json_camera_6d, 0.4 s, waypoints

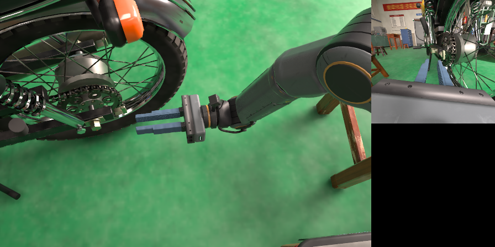R -121 2 772, -99 12 -5, -12 -82 55, 28. Camera 988, -4 -39 -92
{"arm": {"position": [-0.121, 0.002, 0.772], "rotation": [-0.024, -0.554, -0.832, -0.124, -0.825, 0.552], "gripper": 0.028}}

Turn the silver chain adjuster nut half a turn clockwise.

{"arm": {"position": [-0.137, -0.040, 0.772], "rotation": [-0.040, -0.397, -0.917, -0.298, -0.871, 0.390], "gripper": 0.028}}
